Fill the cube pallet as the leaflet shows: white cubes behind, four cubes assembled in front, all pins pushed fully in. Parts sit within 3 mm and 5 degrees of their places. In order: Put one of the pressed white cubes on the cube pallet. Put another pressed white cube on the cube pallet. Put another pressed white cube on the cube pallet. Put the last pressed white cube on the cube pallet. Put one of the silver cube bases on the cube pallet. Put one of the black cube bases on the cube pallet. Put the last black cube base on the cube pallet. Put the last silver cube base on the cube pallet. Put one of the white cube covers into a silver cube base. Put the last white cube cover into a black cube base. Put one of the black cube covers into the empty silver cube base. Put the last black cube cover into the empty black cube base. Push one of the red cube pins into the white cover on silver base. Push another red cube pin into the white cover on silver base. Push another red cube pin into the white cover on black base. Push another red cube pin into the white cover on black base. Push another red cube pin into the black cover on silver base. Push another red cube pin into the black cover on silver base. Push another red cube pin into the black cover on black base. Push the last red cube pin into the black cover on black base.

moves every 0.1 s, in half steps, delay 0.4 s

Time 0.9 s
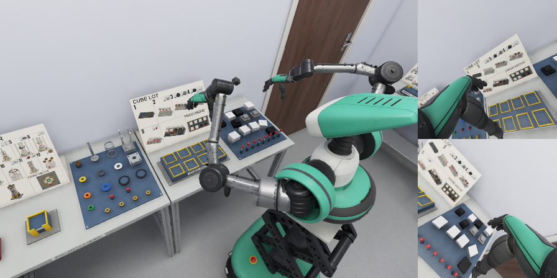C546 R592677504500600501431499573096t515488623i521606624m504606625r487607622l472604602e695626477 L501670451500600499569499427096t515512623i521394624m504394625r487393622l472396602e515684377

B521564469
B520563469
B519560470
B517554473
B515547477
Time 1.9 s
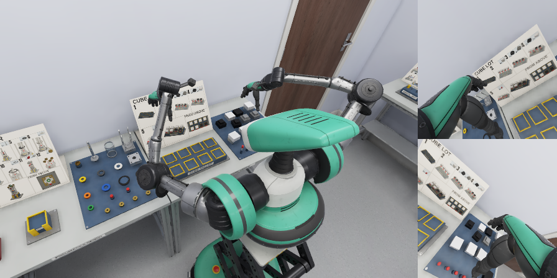C546 R559677487501600501447500585096t515488623i521606624m504606625r487607622l472604602e657626440 L460670452501600499553499415096t515512623i521394624m504394625r487393622l472396602e461684378

hold
hold
hold
hold
hold
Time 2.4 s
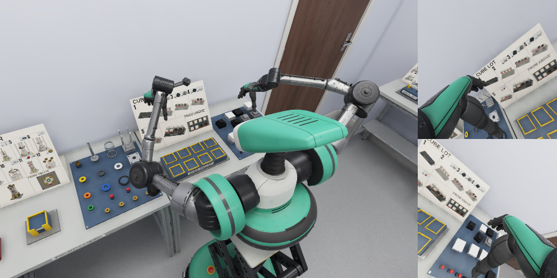C546 R557677486500600501449499586096t515488623i521606624m504606625r487607622l472604602e651626436 L457670453501600499551499414096t515512623i521394624m504394625r487393622l472396602e453684378

hold
hold
hold
hold
Ri499500500m500495500r500499500
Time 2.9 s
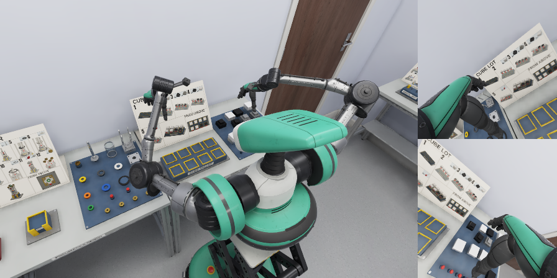C546 R556677486500600501448500586096t515488623i521606624m504606625r487607622l472604602e651626436 L456670453501600499551499414096t515512623i521394624m504394625r487393622l472396602e453684378

Ri497500500m500471496r500482501l500495503
Ri495500500m501446477r501452490l503467506
Ri495500500m502447460r502437461l507440489
Rm502467455r502455449l507442460
Rm501489470r502481459l502469454
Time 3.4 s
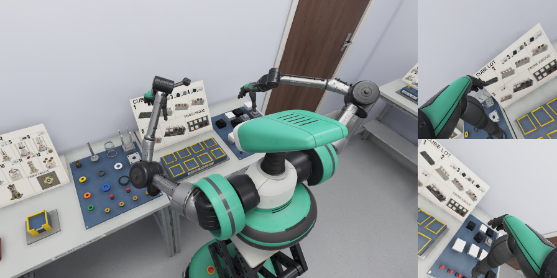C546 R556677486500600501448500586096t515488623i521606624m504603625r487606622l472604602e651626436 L456670453501600499551499414096t515512623i521394624m504394625r487393622l472396602e454684378

Rr501497482l501494468
Rr500499496l501500491
Rr500500495l501500496
hold
Rl500500498
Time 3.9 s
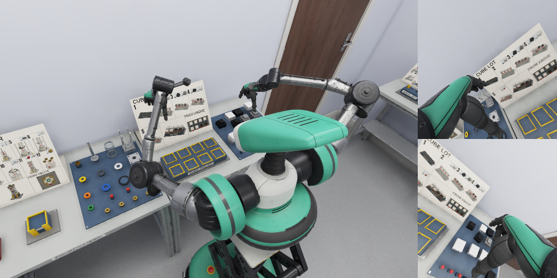C546 R556677486500600501448499586072t515488623i515605624m506544578r490541574l478538572e651626436 L456670453501600499551499414096t515512623i521394624m504394625r487393622l472396602e454684378

Rl500500499
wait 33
R497518501500498500500t500505502i500490502 L483500473e478496469
R494542504t500510502i500484502 L466500447e458488435
R489570506500496500500t500511501i500484501 L450500423e447482404
R485588509500494500500t500512500i500488500 L442498411e446474384
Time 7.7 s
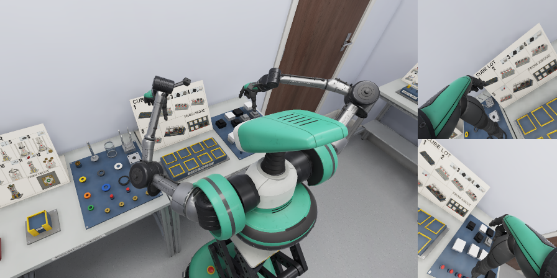C546 R556677486500600501448499586072t515488623i515605624m506544575r490540566l479539559e651626436 L456670453501600499551499414096t515512623i521394624m504394625r487393622l472396602e454684378

R485602509499492502500t500510500i500496500 L438500405e453470368
R487604510499494502500t500510500i500496500 L438500405e469472372
R490598509500494500500t500508500i500489499m500500499r500500499 L440498405e485482381
R492590508500496500500t499500500i500499500r500501500 L440500406
R493576506t500501500i500498500 L438500405
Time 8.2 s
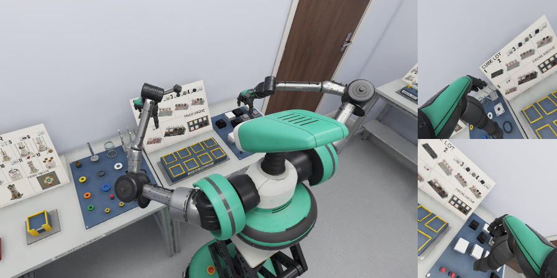C546 R554690487501600501446500584051t515500625i515588625m506544575r490540566l479539559e648627440 L447670439500600499552499414096t515512623i521394624m504394625r487393622l472396602e444680360

R497566503501498503500i500505500 L437500407
R499560502i500502500m500500501 L440500410
R500556500 L447500415
R500552500r500499500 L449498416497502501500e564386373
R502550501 L444496411
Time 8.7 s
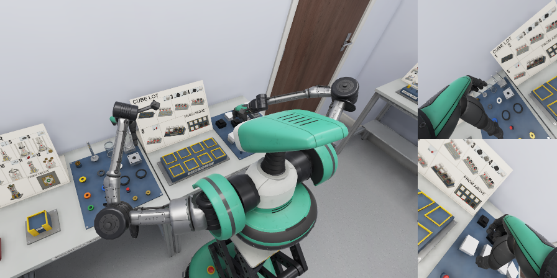C546 R552713490501600500442501581039t515508625i515581625m506544574r490540566l479539559e641631448 L433670416501600500551499414096t515512623i521394624m504394625r487393622l472396602e440676328

R502536501 L438498405
R500516500 L436500404501498498500
L437500407
L439500407
L447500419
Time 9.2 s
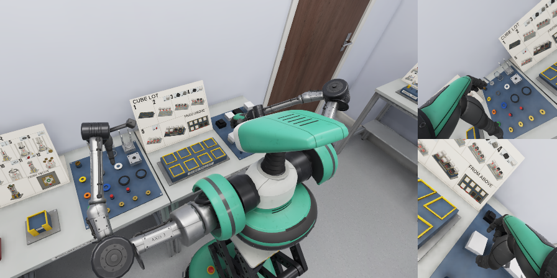C546 R551729490500600500441500581039t515509625i515584625m506544575r490540566l479539559e637637454 L418670393500600498550499414096t515512623i521394624m504394625r487393622l472396602e453654297

L459500437
L476500464
L491500485
hold
hold
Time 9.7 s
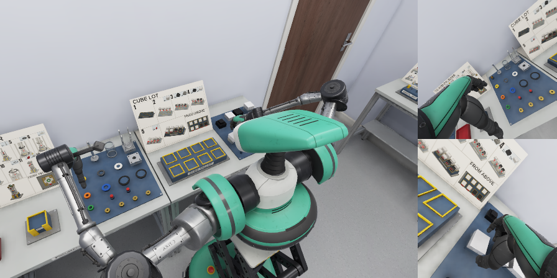C546 R551732490500600500441500581039t515509625i515584625m506544575r490540566l479539559e637638454 L400670366501600500551499414096t515512623i521394624m504394625r487393622l472396602e463649286

R493516506501500498500
R489534511
R492542508501500498500
R498536504
R500520500
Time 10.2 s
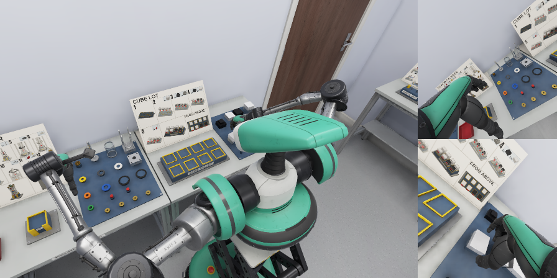C546 R551732490500600500441500581039t515509625i515584625m506544575r490540566l479539559e637638454 L397670361501600499551499414096t515512623i521394624m504394625r487393622l472396602e464649285

hold
R500500500
hold
hold
hold
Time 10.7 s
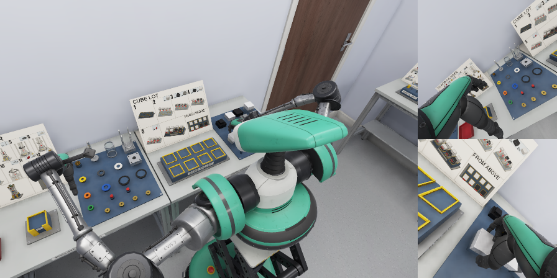C546 R549741491501600500441500581039t515509625i515584625m506544575r490540566l479539559e633642458 L397670362501600499551499414096t515512623i521394624m504394625r487393622l472396602e464649285

Rt500505500i500494500
Rt500510500i500489500
Rt500511500i500489500
Rt500502500i500497500m500500499
Rt500508499i501491499m500500497r500501498l500501499
Rt501517497i502483497r500500497l501500497
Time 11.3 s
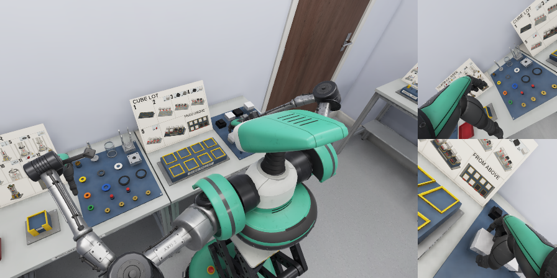C546 R549741491501600501441500581036t515511625i515581625m506544575r490540566l479539559e632643458 L397670362501600499551499414096t515512623i521394624m504394625r487393622l472396602e464649285

Rt501520496i502480496m500500497
Rt501523495i502477494m500500497r500500497l501501497
Ri502476494m501500497r500500497l501501497
Rm501500497
R501484498i503477495m500500497r500500497l500500498
R501456498
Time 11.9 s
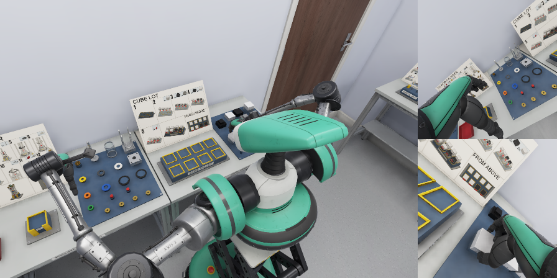C546 R549741491501600501441500581028t515517625i515576626m506544571r490540563l479539557e633643458 L397670362501600499551499414096t515512623i521394624m504394625r487393622l472396602e464649285

R501426498m500500497r500501497l500500498
R503404493
R505396483m500500497l500501498
R508398471500498500500m500501498r499501498
R511414468
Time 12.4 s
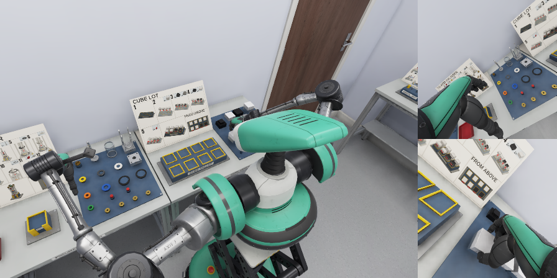C546 R550735491501600501441500581028t515517625i515576625m506544567r490540559l479540553e634640457 L397670362501600499551499414096t515512623i521394624m504394625r487393622l472396602e464649285

R510432472
R506456481m500500499r500502499l500501500
R502478490
hold
R500496500
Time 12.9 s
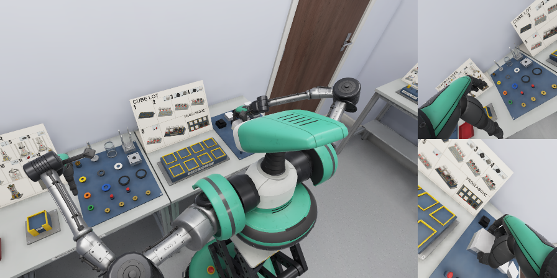C546 R552711486500600501441499581028t515517625i515576625m506545563r490541556l478541551e643631447 L397670362501600499551499414096t515512623i521394624m504394625r487393622l472396602e464649285

hold
hold
R500498500
R502498501
R507496505500502500500
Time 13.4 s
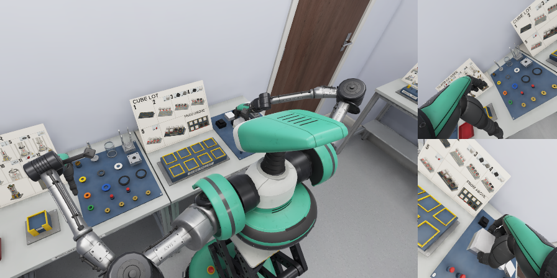C546 R552707484501600501441500581028t515517625i515576625m506545563r490543556l478542551e646630444 L397670362501600499551499414096t515512623i521394624m504394625r487393622l472396602e464649285

R519494512500506500500
R534492523500510500500
R547490528500512500500
R558490533500516500500
R566492534500518500500
R571496532500520500500e550556480
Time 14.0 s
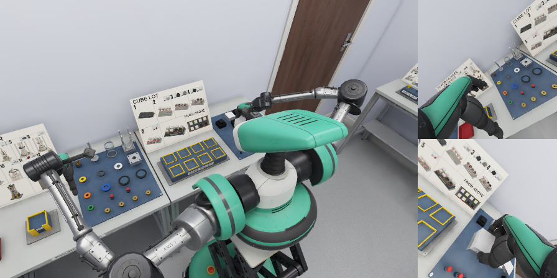C546 R554707485501600501442500582028t515517625i515576625m506545563r490543556l478542551e647630443 L397670362501600499551499414096t515512623i521394624m504394625r487393622l472396602e464649285

R567502526501518498500e549568481
R558510518501516498500e541572485
R544514510501512498500e531568489
R531514504501510498500e524554490
R522522500501510498500e510536496
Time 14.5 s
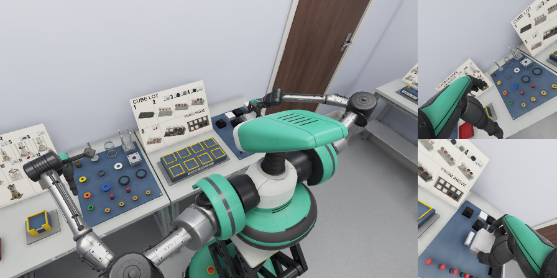C546 R572705495500600501457499590028t515517625i515576625m506545563r490543556l478542551e659640438 L397670362501600499551499414096t515512623i521394624m504394625r487393622l472396602e464649285

R507528494501508498500e502544505
R489522491500504500500e498574516
R473512491e489604521
R462506488e472610530
R446500484500496500500e454602537
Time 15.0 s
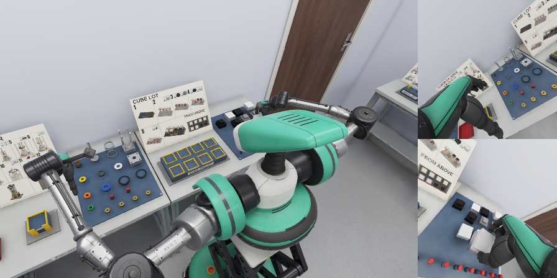C546 R582709497501600501466499594028t515517625i515576625m506545563r490543556l478542551e667656436 L397670362501600499551499414096t515512623i521394624m504394625r487393622l472396602e464649285

R431498478500492500500e441588543
R419490475503488499500e431570545
R415482471503486499500e424554546
R416476467500484500500e423538544
R421472465499484502500e426526538
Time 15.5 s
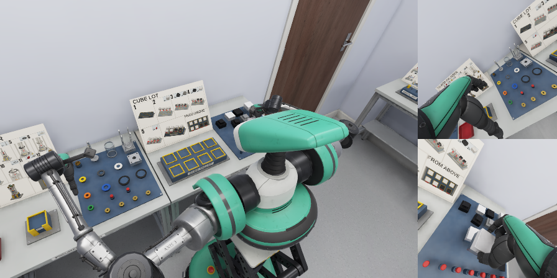C546 R573714494500600500467500594028t515517625i515576625m506545563r490543556l478542551e661680442 L397670362501600499551499414096t515512623i521394624m504394625r487393622l472396602e464649285

R430470466499486502500e432514532
R441472469500488500500e441508527
R455476473500488500500e452504521
R467480480e465502516
R479486487499494502500e479500509
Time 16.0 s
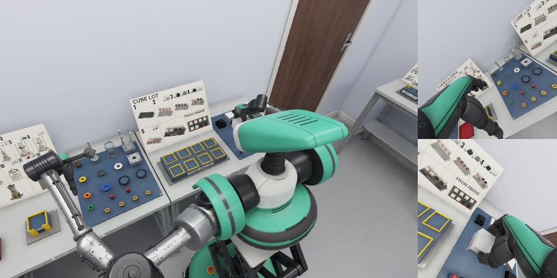C546 R553710487500600500456500590028t515517625i515576625m506545563r490543556l478542551e642693453 L397670362501600499551499414096t515512623i521394624m504394625r487393622l472396602e464649285

R492492494e492498503
hold
hold
hold
R482500490
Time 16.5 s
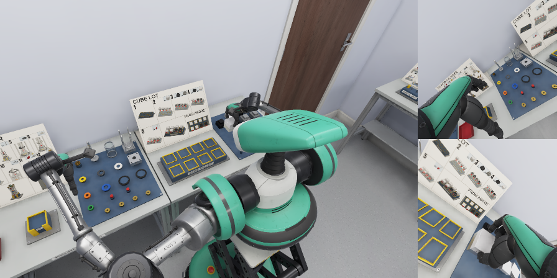C546 R542705481500600500449500586028t515517625i515576625m506545563r490543556l478542551e630694458 L397670362501600499551499414096t515512623i521394624m504394625r487393622l472396602e464649285

R462504482
R439508470503500499500
R420512462
R408512455
R406514454
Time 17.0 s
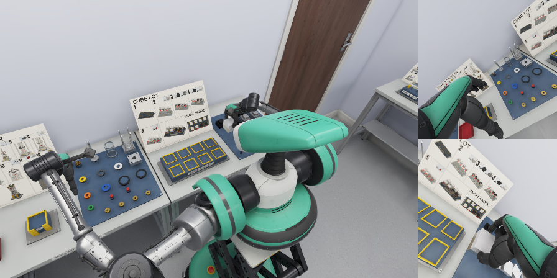C546 R539705479500600499448501585028t515517625i515576625m506545563r490543556l478542551e629695459 L397670362501600499551499414096t515512623i521394624m504394625r487393622l472396602e464649285

R404514454
R406514454
R404514454e410496486
R404514454e412492483
R404514454e416480482
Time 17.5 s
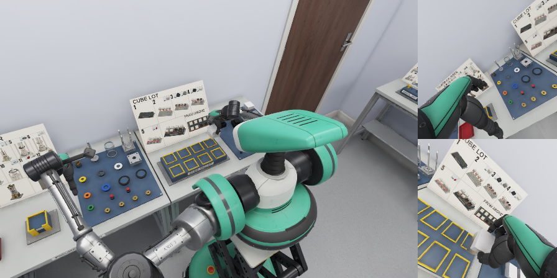C546 R517709469501600500448501586028t515517625i515576625m506545563r490543556l478542551e607698461 L397670362501600499551499414096t515512623i521394624m504394625r487393622l472396602e464649285

R406516454e422458489
R406514456e424452484
R407514457501502503500e422468469
R408514455501500503500e420478458
R414518457e428468459
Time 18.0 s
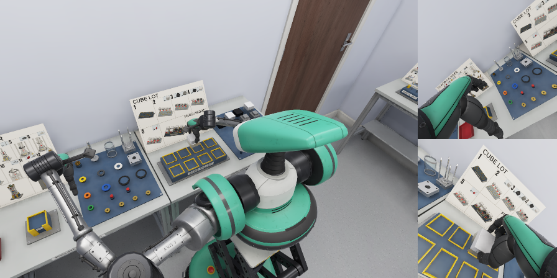C546 R491714457501600500448501586028t515517625i515576625m506545563r490543556l478542551e583697457 L397670362501600499551499414096t515512623i521394624m504394625r487393622l472396602e464649285

R432522470e448464470
R456528480e468472482
R480536492e485484494
R494534500e497486503
R499520502500500500500e500486504
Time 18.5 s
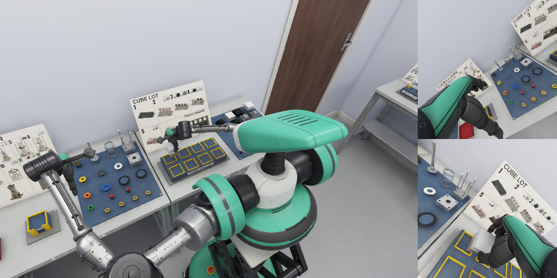C546 R468719446501600500449500586028t515517625i515576625m506545563r490543556l478542551e562687449 L397670362501600499551499414096t515512623i521394624m504394625r487393622l472396602e464649285

R502508501e500488504
R501500498e501486503
Re501486503
R502498501
hold
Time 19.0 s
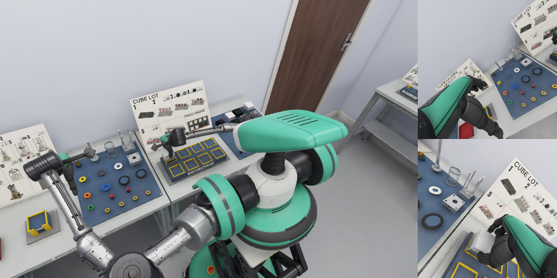C546 R463727444501600501449500586028t515517625i515576625m506545563r490543556l478542551e558682446 L397670362501600499551499414096t515512623i521394624m504394625r487393622l472396602e464649285

hold
hold
hold
hold
hold
R504498506500502500500
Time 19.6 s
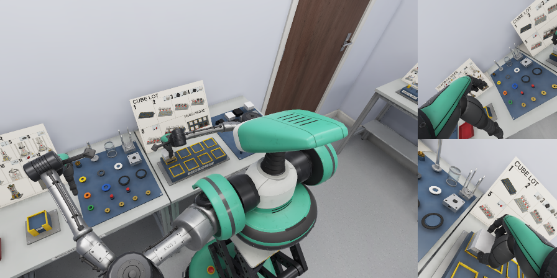C546 R463727444500600501449500586028t515517625i515576625m506545563r490543556l478542551e558679447 L397670362501600499551499414096t515512623i521394624m504394625r487393622l472396602e464649285

R506500511498504499500
R506504511498504499500
R504508506
R501512503500502500500
R500514500
R501514498
R501512498
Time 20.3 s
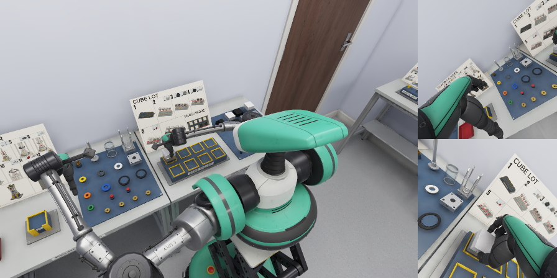C546 R464728446501600500450501587028t515517625i515576625m506545563r490543556l478542551e558680447 L397670362501600499551499414096t515512623i521394624m504394625r487393622l472396602e464649285

R502506501
hold
R500498500
hold
hold
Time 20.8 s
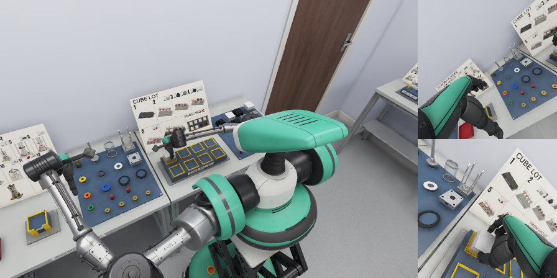C546 R464731446501600500451501587028t515517625i515576625m506545563r490543556l478542551e559682447 L397670362501600499551499414096t515512623i521394624m504394625r487393622l472396602e464649285

hold
R502500501t500511498i501488498
Rt501500500i500499500
Rt500499500i500501500
Rt500499500i500502500
Rt500499500i500502500
Rt500498500i500502500
Rt500494500i500506500m500499504r500498504l501498502
R500498500t500495500i500505500m500498507r500499503l500499502
Rt500497500m500499509r500498507l501498506
Rl500500504
Rm500501505r500500504l500499503
